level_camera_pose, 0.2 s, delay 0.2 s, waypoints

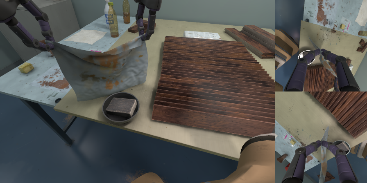R 18 167 425, -11 97 21, 42 24 -88, 0, tips 0 -6 146, 0 7 146. L -224 137 307, 2 91 42, 1 -42 91, 0, tips 0 5 146, 0 -7 148. Camera 1179, 0 72 69, 100 0 0
R504542356489597521542524412000t500500500i500500500 L444534327502591542501458591000t500500500i500500500

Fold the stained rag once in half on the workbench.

R504542356489597521542523412000t500533476i500454463 Lt500466476i500549459
